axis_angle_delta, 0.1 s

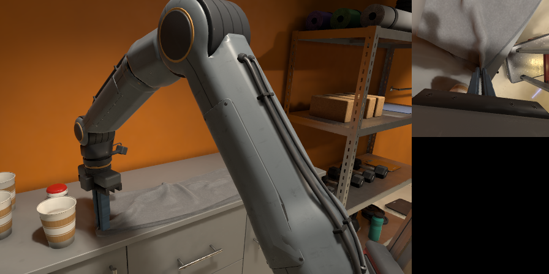R 581 -330 892, 0 0 -100, -89 45 0, 7. Camera 190 274 1349, 17 -94 -28, -98 -19 3

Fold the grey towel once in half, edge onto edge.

position: -0.2 0.5 -0.3; gripper: 0.8
